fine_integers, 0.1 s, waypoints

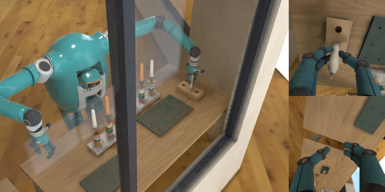R 419 -466 262, 0 0 -100, 87 50 0, 35, tips 0 -27 146, 12 25 146, -12 25 147. L 398 595 104, 0 0 -100, 18 -98 0, 10, tips 0 12 146, 12 -16 146, -12 -15 146. Base. Camera 1395 -740 1432, -55 50 -67, 67 74 1
41876,-46641,26204,15700,27206,-19,3459,0,-2657,14577,1151,2519,14650,-1152,2504,14663,39788,59491,10409,31280,2857,-32,985,0,1164,14552,1152,-1596,14647,-1151,-1467,14645,0,0,0

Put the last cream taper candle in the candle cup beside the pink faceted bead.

41846,-46673,26173,15812,27183,-63,3559,0,-2695,14572,1152,2560,14642,-1151,2558,14656,39788,59491,11009,31326,2611,18,0,0,320,14204,1152,-1027,14480,-1151,-959,14441,-4,-16,-4
